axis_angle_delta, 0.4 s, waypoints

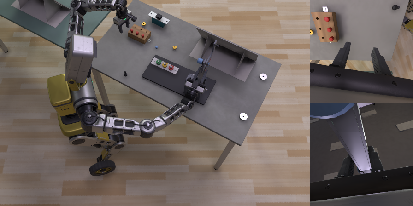R 722 -99 316, 64 64 43, -70 71 0, 30. L 380 360 273, 0 0 -100, -87 -50 0, 47. Base. Camera 201 -931 1826, 12 43 -90, 96 -29 -1

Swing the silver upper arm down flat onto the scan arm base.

right position: -1.3 1.2 -0.2; rotation: -0.72 -0.69 -0.01 8.7; gripper: 2.6
left position: 0.0 0.0 0.0; gripper: 4.8
base: -0.1 0.0 0.0
